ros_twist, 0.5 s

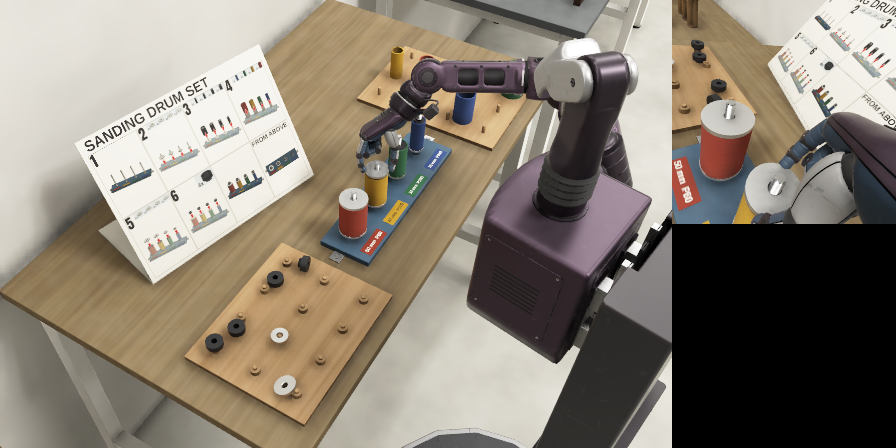R 475 -179 108, -25 28 -93, 71 71 3, 27, tips 12 12 105, 13 65 105, 5 38 53, -9 36 47, -18 35 43. Base. Camera -157 657 1107, 44 -50 -74, -75 -66 0

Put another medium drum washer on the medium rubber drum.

twist: {linear: {x: 0.000, y: 0.000, z: 0.000}, angular: {x: 0.00, y: 0.00, z: 0.00}}
gripper: {position: 0.013}
thumb: {thumb_x: -0.003, thumb_y: -0.022, thumb_z: 0.003}
index: {index_x: 0.000, index_y: 0.020, index_z: 0.002}
middle: {middle_x: 0.000, middle_y: 0.000, middle_z: 0.000}
ring: {ring_x: 0.000, ring_y: 0.000, ring_z: 0.000}
little: {little_x: 0.000, little_y: 0.000, little_z: 0.000}
cmd_vel: {linear: {x: 0.000, y: 0.000}, angular: {z: 0.000}}
